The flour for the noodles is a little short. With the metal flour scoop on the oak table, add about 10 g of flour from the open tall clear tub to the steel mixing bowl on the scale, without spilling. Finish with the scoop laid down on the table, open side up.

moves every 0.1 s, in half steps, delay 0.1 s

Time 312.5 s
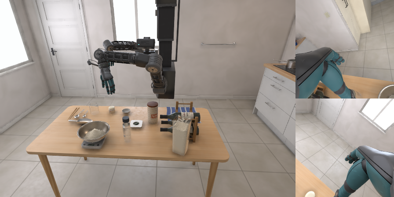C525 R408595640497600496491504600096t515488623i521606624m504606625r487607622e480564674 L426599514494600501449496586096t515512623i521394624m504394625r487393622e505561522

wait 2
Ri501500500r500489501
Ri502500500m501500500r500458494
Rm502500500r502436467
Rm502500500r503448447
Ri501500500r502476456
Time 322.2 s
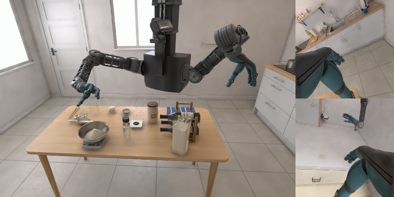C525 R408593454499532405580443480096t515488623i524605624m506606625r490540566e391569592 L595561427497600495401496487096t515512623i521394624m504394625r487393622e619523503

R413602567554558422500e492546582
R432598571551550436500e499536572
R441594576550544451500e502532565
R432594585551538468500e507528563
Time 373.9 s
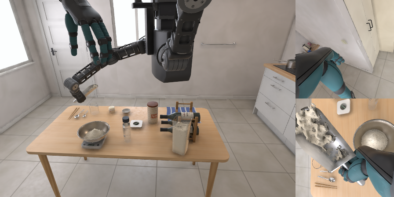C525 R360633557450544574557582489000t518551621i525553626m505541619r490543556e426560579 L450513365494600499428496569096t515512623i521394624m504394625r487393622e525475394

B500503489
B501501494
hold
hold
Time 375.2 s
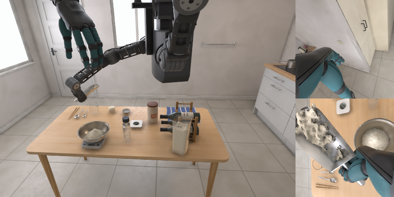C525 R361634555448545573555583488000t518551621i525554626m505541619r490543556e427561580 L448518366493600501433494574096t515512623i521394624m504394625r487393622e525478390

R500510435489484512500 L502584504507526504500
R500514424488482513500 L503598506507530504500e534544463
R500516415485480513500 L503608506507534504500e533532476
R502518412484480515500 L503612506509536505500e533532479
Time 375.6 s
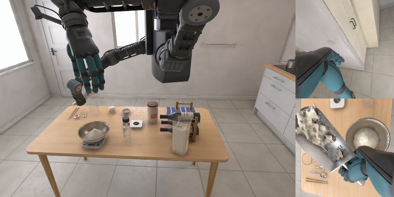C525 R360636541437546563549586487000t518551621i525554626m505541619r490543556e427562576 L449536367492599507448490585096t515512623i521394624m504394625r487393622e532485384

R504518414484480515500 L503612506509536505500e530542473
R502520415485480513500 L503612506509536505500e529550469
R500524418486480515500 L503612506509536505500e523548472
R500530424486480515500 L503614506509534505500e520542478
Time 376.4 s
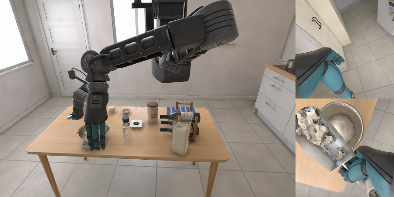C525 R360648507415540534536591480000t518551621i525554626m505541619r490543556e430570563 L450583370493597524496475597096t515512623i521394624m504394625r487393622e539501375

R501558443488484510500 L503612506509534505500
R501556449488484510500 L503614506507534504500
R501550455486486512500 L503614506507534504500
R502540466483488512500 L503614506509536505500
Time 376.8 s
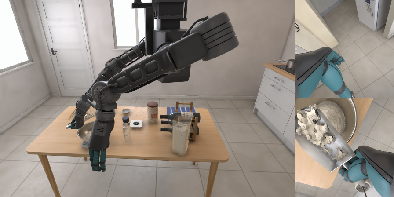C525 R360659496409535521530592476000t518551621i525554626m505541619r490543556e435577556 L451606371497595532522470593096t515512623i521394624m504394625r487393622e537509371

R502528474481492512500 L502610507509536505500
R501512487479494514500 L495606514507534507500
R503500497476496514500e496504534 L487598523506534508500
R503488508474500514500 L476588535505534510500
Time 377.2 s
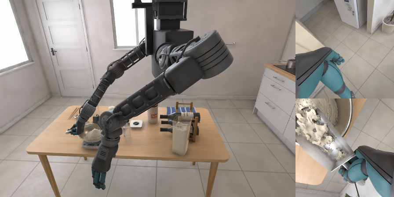C525 R360663491405528511522590463000t518551621i525554626m505541619r490543556e436580559 L450630375503592538548465581096t515512623i521394624m504394625r487393622e532522366

R502480515474502514500 L466576542506534511500
R503478517474502514500t512524485 L454564556505534513500
R502478515476502511500 L446556564503534514500
R500480511479502508500 L436548575503534517500
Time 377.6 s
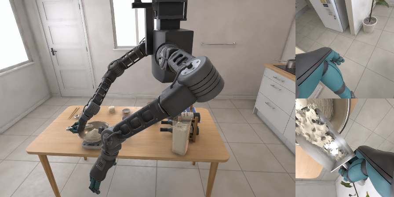C525 R361660493403521508514584448000t518551621i525554626m505541619r490543556e436581570 L443643384505591540567467567096t515512623i521394624m504394625r487393622e528539365

R500484508485502508500 L432544576503534517500
R502490507489502506500 L429540579502534518500
R503494506493500505500 L432542579502534518500
R500496503496500502500 L431542580503534517500
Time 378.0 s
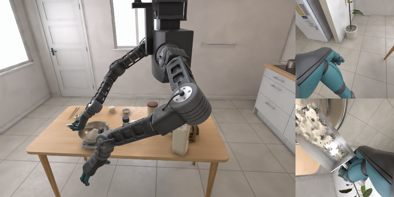C525 R361657495402518508509579439000t518551621i525554626m505541619r490543556e437582575 L429652399504591541584475548096t515512623i521394624m504394625r487393622e522559367

L432542579503534517500
R499498499 L431540580503536517500
L432542579503536517500
L431542580505534518500
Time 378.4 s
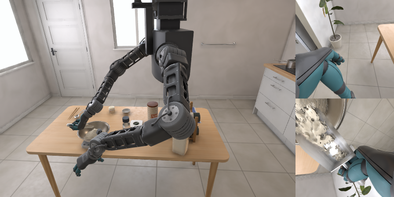C525 R361656495402517508509578438000t518551621i525554626m505541619r490543556e437582575 L415660416504590543596484524096t515512623i521394624m504394625r487393622e512576375

L432542579505534518500
L432540579502534518500
L432540579502536518500
L434542580503536517500
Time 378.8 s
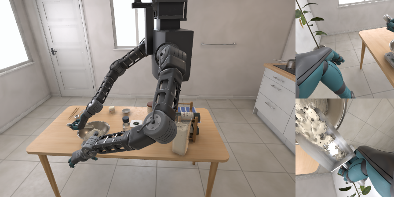C525 R361656495402517508509578438000t518551621i525554626m505541619r490543556e437582575 L401669432503590544600496500096t515512623i521394624m504394625r487393622e498586386

L434540578503534517500
L436536575503532517500
L445534566502530515500
L454530556501524514500
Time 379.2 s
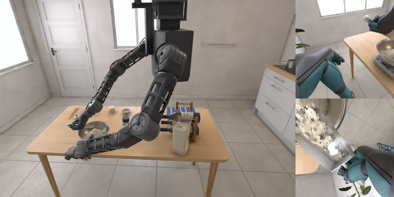C525 R361656495402517508509578438000t518551621i525554626m505541619r490543556e437582575 L388677447504589546597508477096t515512623i521394624m504394625r487393622e485597404

R500500500 L463524542500518511500
L476516529499514507500
L482510519499510504500
L489504509
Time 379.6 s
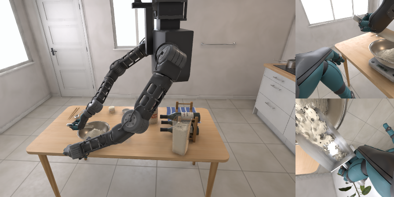C525 R361656495402517508509578438000t518551621i525554626m505541619r490543556e437582575 L381681455504589546593514465096t515512623i521394624m504394625r487393622e477598417

hold
L501500499500500500500
hold
hold
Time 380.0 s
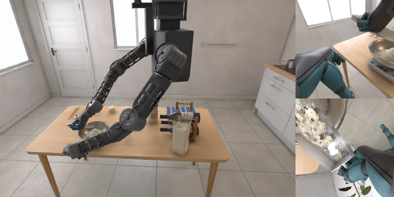C525 R361656495402517508509578438000t518551621i525554626m505541619r490543556e437582575 L380682456504589546592515464096t515512623i521394624m504394625r487393622e476598418

R502494504496500502500
R502490510490502505500
R505484518483502509500
R508480521479502511500
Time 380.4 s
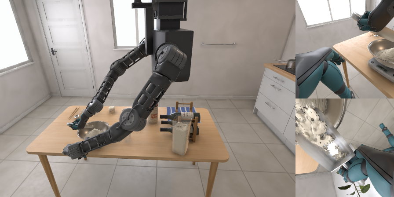C525 R361655497401515507506574433000t518551621i525554626m505541619r490543556e438583579 L380682456504589546592515464096t515512623i521394624m504394625r487393622e476598418

R508478524476502511500
R507480525476502511500
R508480527478504512500
R510480528476504514500
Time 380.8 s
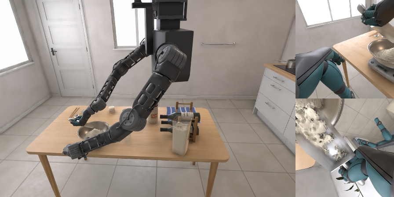C525 R363651501401509507500564423000t518551621i525554626m505541619r490543556e443587589 L380682456504589546592515464096t515512623i521394624m504394625r487393622e476598418

R511480526475502512500
R511482529475500509500
R510482531475500509500
R511482532476502511500e527510536
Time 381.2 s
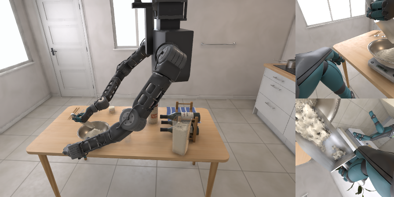C525 R365646508400502508494548412000t518551621i525553626m505541619r490543556e449590597 L380682456504589546592515464096t515512623i521394624m504394625r487393622e476598418

R513484531476502511500e527508533
R511484529476502511500e525508529
R511490526479500508500
R508492518486500506500
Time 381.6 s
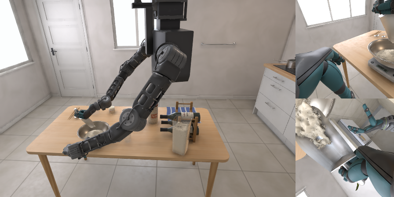C525 R367643514400498509490534406000t518551621i525553626m505541619r490543556e454592603 L380682456504589546592515464096t515512623i521394624m504394625r487393622e476599418

R503496511493500505500
hold
hold
hold
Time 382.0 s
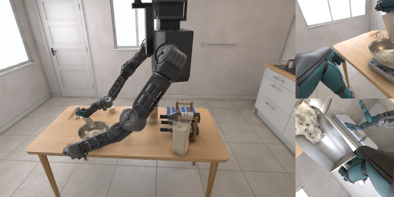C525 R368643516401496509490529405000t518551621i525553626m505541619r490543556e456592604 L380682456504589546592515464096t515512623i521394624m504394625r487393622e476599418

hold
hold
hold
Rm500498499
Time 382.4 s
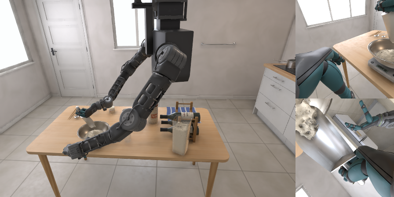C525 R368643516401496510490529405000t518551621i525553626m505541619r490543556e456592604 L380682456504589546592515464096t515512623i521394624m504394625r487393622e476599418

hold
Rt512523486
R500498500m500495497
hold
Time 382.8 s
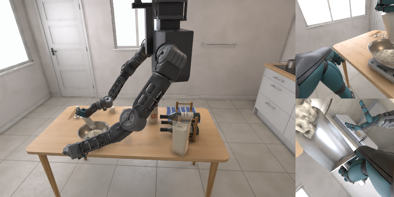C525 R368643516401496510490529405000t517551621i525553626m504541619r490543555e456592604 L380682456504589546592515464096t515512623i521394624m504394625r487393622e476599418

hold
Rm500498499
Rm500499499
hold
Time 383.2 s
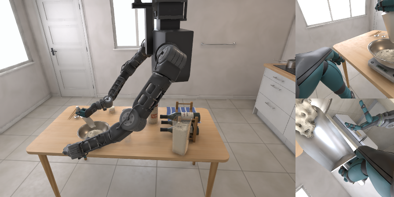C525 R368643516401496510490529405000t517551621i525553626m505540619r490543556e455592604 L380682456504589546592515464096t515512623i521394624m504394625r487393622e476599418

Rm500498498
Rm500497498
hold
Rm500498499
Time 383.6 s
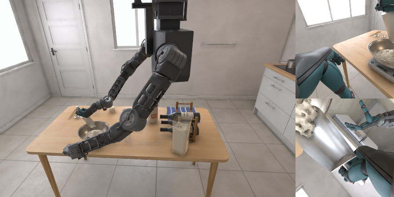C525 R368643516401496510490529405000t517552621i525553626m505540619r490543556e455592604 L380682456504589546592515464096t515512623i521394624m504394625r487393622e476599418

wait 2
R502498504496500502500
R505496510492500503500
R508496518487500505500
R509494522485500508500
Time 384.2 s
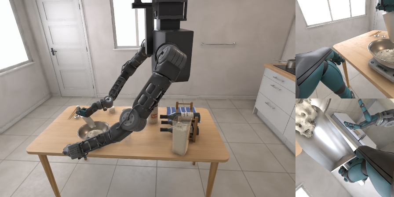C525 R369642517401494510489524404000t517552621i525553626m505540619r490543556e457592605 L380682456504589546592515464096t515512623i521394624m504394625r487393622e476599418

R511494524483500509500t512523486
R512494522482500508500
R509496519485500508500
R508498515489500506500
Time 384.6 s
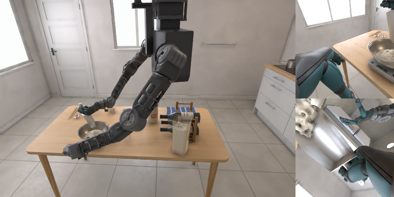C525 R371641523401489511488511401000t517552621i525553626m505540619r490543556e459593608 L380682456504589546592515464096t515512623i521394624m504394625r487393622e476599418

hold
hold
R500498500
Rt511523486
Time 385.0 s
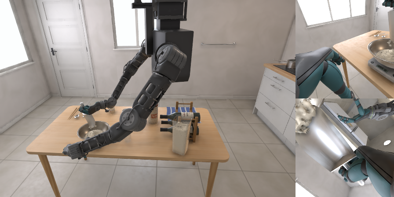C525 R372641523401489511487510401000t517552621i525553626m505540619r490543556e460593608 L380682456504589546592515464096t515512623i521394624m504394625r487393622e476599418

hold
hold
hold
hold
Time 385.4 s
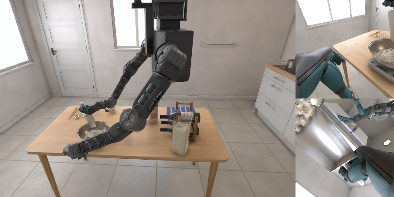C525 R372641523401489511487510401000t517552621i525553626m505540619r490543556e460593608 L380682456504589546592515464096t515512623i521394624m504394625r487393622e476599418

hold
hold
hold
hold
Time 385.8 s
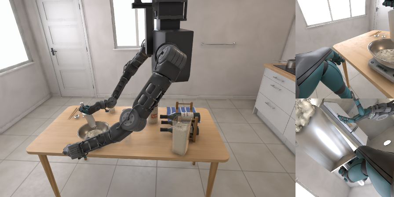C525 R372641523401488511487510401000t517552621i525553626m505540619r490543556e460593608 L380682456504589546592515464096t515512623i521394624m504394625r487393622e476599418

hold
hold
hold
hold
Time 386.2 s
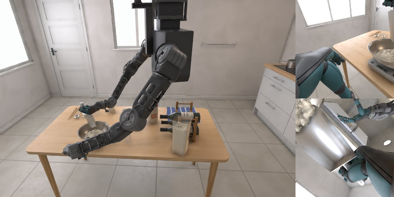C525 R372641523401488511487510401000t517552621i525553626m505540619r490543556e460593608 L380682456504589546592515464096t515512623i521394624m504394625r487393622e476599418

hold
hold
hold
hold
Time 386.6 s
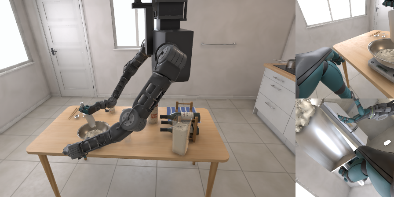C525 R372641523401488511487510401000t517552621i525553626m505540619r490543556e460593608 L380682456504589546592515464096t515512623i521394624m504394625r487393622e476599418

hold
R502500504496500502500
R505498510492500503500
R509498519487500505500
R511496524486500506500
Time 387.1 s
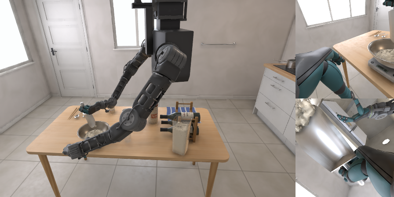C525 R372640524402487512487506401000t517552621i525553626m505540619r490543556e461593609 L380682456504589546592515464096t515512623i521394624m504394625r487393622e476599418

R512496525485500508500
R511496524485500508500
R511498521488500508500
R508498515492500506500
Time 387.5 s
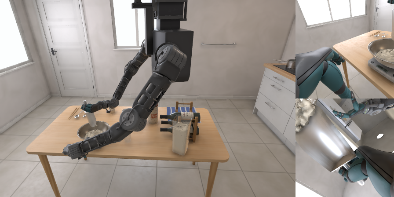C525 R375640529402484513487495401000t517552621i525553626m505540619r490543556e462593611 L380682456504589546592515464096t515512623i521394624m504394625r487393622e476599418

R505500507494500503500
hold
hold
hold
